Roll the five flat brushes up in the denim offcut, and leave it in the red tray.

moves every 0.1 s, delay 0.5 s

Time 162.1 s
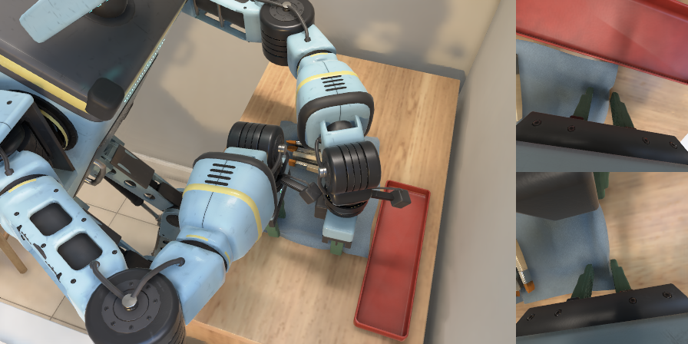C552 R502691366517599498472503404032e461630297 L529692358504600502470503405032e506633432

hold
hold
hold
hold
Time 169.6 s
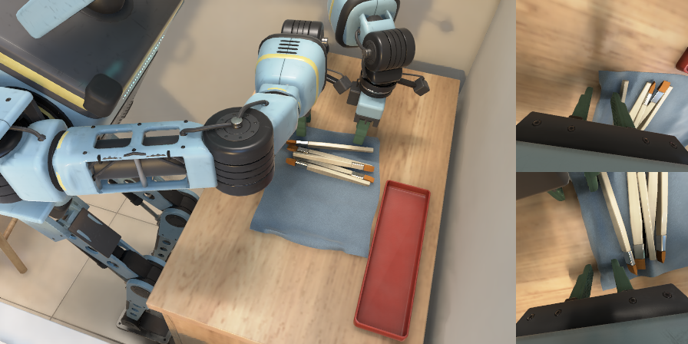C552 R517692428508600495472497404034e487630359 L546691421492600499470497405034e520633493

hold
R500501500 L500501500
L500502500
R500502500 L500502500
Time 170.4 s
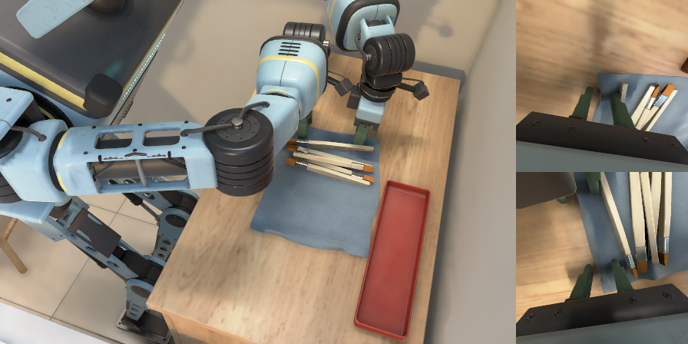C552 R518693428508600495472497404034e487631359 L547693421492600500470498405034e520634492

hold
hold
R500502500500500500482 L500503500500500500482
L500502500
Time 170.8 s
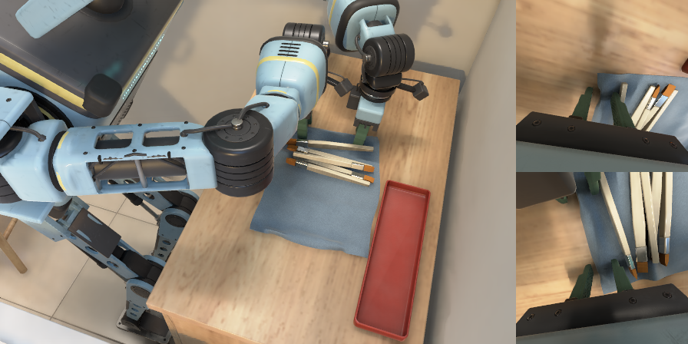C552 R518694428508600495472497404034e487631359 L547693421492600500470498405034e520634492

hold
hold
hold
hold
R500501500500500500492 L500502500500500501492
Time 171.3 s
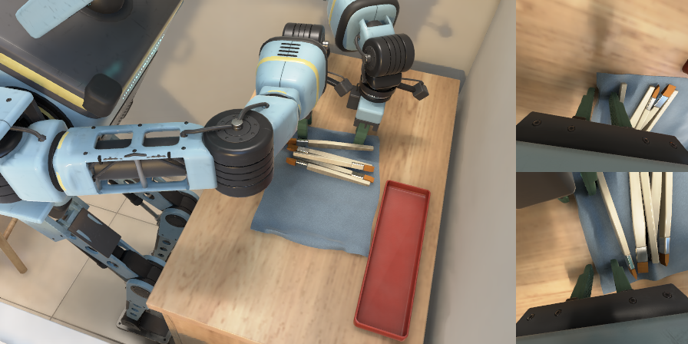C552 R518694428508600495472497404025e487631359 L547693421492600500470498404020e520634492

R501501500500500500492 L500502500500500501492
R501502501500500500492
R500502501
hold
hold
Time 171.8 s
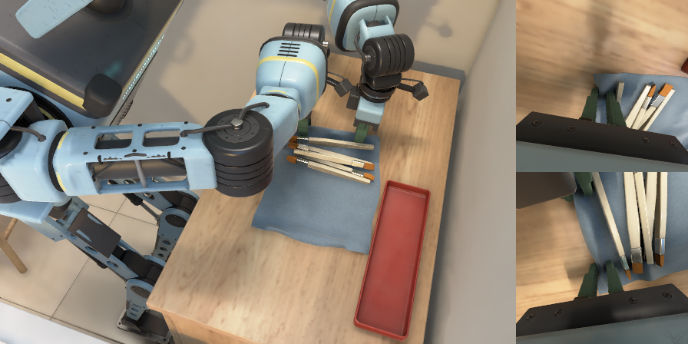C552 R518694428508600495471497404016e487631359 L547693421492600500470498405016e520634492

hold
hold
R500501500
hold
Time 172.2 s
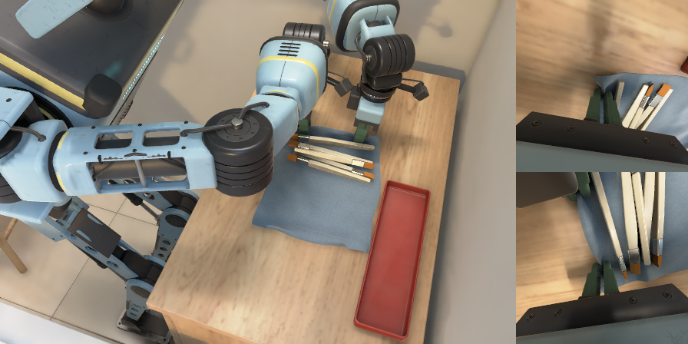C552 R518694428508600494471497404007e487631359 L547693421492600500470497405007e520634492

R500502500
hold
hold
hold
hold
hold
hold
hold
R500501500
hold
R500502500
hold
hold
hold
hold
hold
hold
R500501500
hold
R500502500
hold
hold
hold
hold
hold
R500501500
hold
R500502500
hold
hold
hold
hold
hold
R500501500
hold
hold
R500502500
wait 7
R500500500 L500500501501500500500
R500498500501500500500 L500498500502500499500
R501495500502500500500 L499496498502500499500
R501492498502500500500 L498493497502500499500
R500491497503500499500 L498491496503500499500
R500491497503500499500 L499490495503500499500
R500491496503500499500 L499491495503500499500
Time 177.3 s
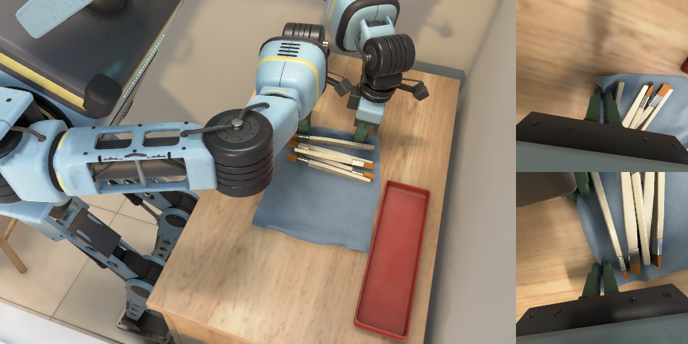C552 R518693428508600495471497404007e487631359 L547693421492600500470498405007e520634492

R499491495503500499500 L499491495503500499500
R499491495503500499500 L498491493503500499500
R498491495 L498491493503500499500
R498492494503500500500 L498493492503500499500
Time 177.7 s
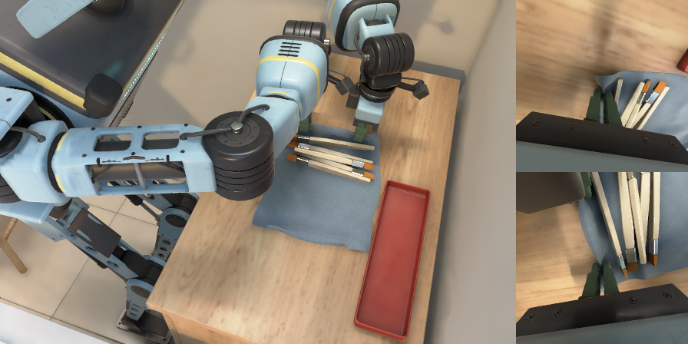C552 R518691427508600498472500404007e487630356 L546691420493600504470502405007e520632490

R498493493503500499500 L498494492503500499500
R498494491503500499500 L497495491503500499500
R497494491503500499500 L497494492503500499500
R497494492503500500500 L497495492503500499500
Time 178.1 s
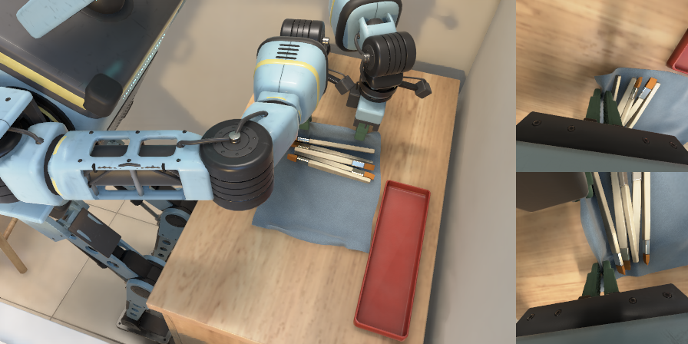C552 R518687425510599502472505404007e487629351 L546686417495600508471506405007e520630486

R498495492503500500500 L497495492503500499500
R498496492503500499500 L497495490503500500500
R497495491503500499500 L498494490502500500500
R497496492502500499500 L497495491502501499500
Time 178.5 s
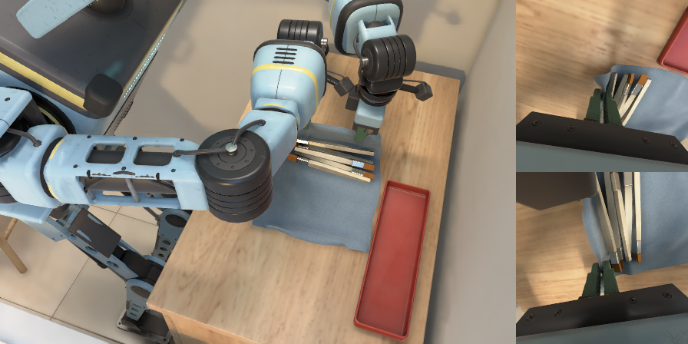C552 R517683422511599507472509405007e486628345 L544684414496599513471511405007e521628480

R497497494502500500500 L498496492502500499500
R498498496 L499498495
R499499497501500500500 L499499497501500500500
hold
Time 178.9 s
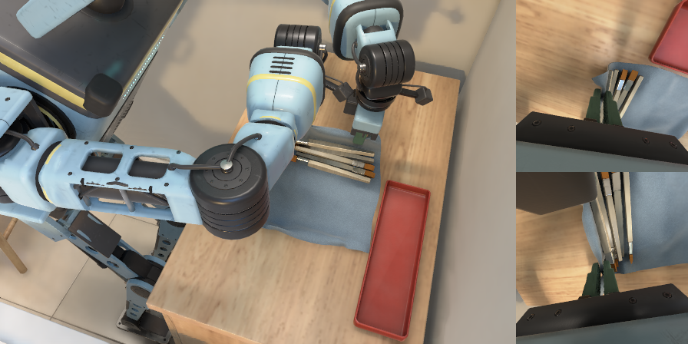C552 R516681418512599511472514405007e485628339 L543681410497598517471516406007e520626475

hold
L500500500
hold
hold
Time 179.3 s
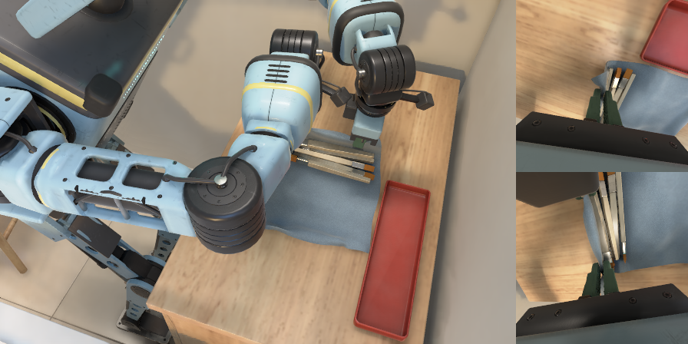C552 R515679415512598514472517406007e483628335 L542680407498598520471518406007e520625470

hold
hold
R500499500
hold
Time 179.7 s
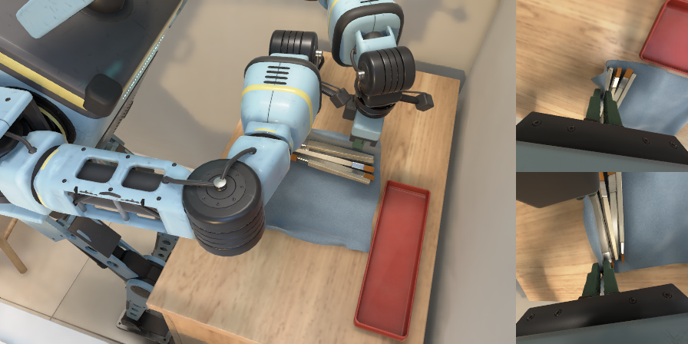C552 R515679415513598515472518406007e483628334 L542679406498598520471519406007e520625470

hold
hold
hold
hold
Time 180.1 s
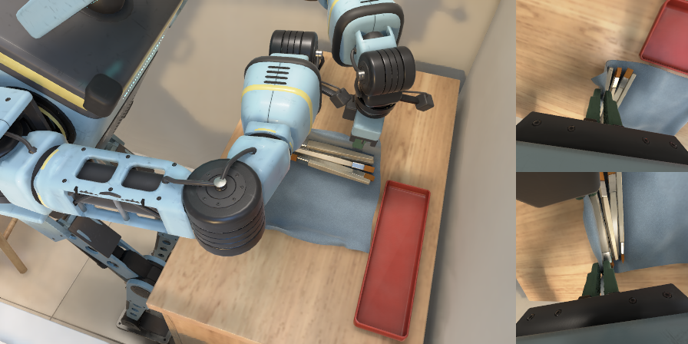C552 R515679415513598515472518406007e483628334 L542679406498598520471519406007e520625469

hold
hold
hold
hold
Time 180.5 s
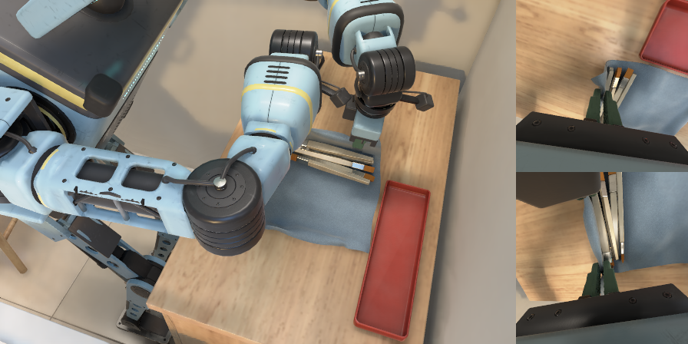C552 R515679415513598515472518406007e483628334 L542679406498598520471519406007e520625469

hold
hold
hold
hold
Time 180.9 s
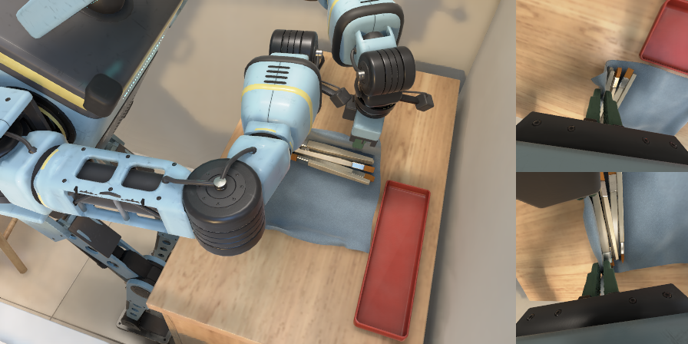C552 R515679415513598515472518406007e483628334 L542679406498598520471519406007e520625469

hold
hold
hold
hold
hold
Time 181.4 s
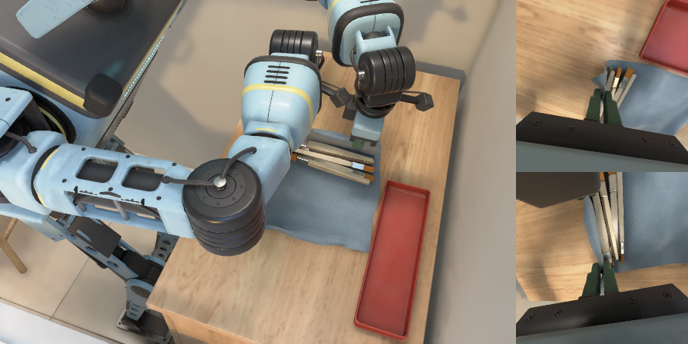C552 R515679415513598515472518406007e483628334 L542679406498598520471519406007e520625469

hold
hold
hold
hold
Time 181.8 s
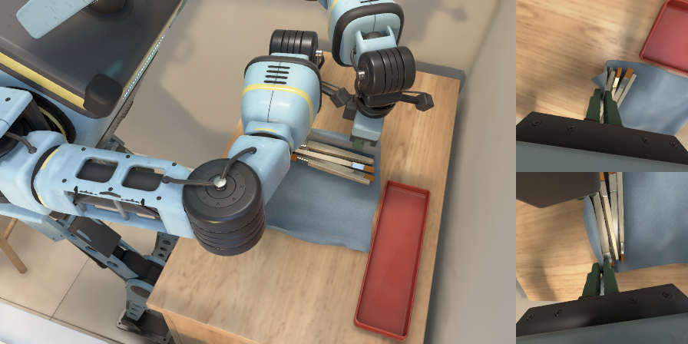C552 R515679415513598515472518406007e483628334 L542679406498598520471519406007e520625469

hold
hold
hold
hold
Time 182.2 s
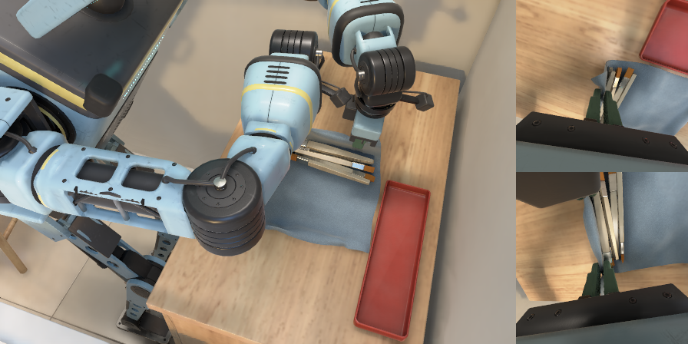C552 R515679415513598515472518406007e483628334 L542679406498598520471519406007e520625469

R500499499 L500499499
R499498499501500499500 L499498499
R499497498 L499496498
R499496498 L499496497501500499500
